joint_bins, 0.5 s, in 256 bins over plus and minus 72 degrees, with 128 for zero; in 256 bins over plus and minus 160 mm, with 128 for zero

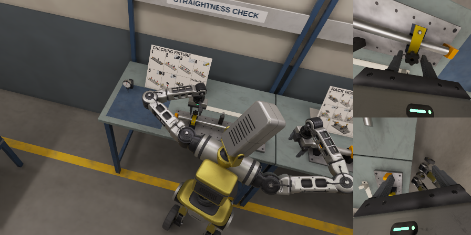R joints 129 64 -108 113 -68 100 -79, 370 -282 200, 0 0 -100, -80 -60 0, 100. L joints 102 76 -92 124 -83 96 70, 343 305 104, 0 0 -100, -36 93 0, 47. Torso joints 370. Base. Camera -634 -30 1348, 56 26 -79, 52 -85 8

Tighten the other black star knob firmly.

128 128 128 129 127 127 128 231 126 128 129 128 127 127 219 110 130 128 128 128
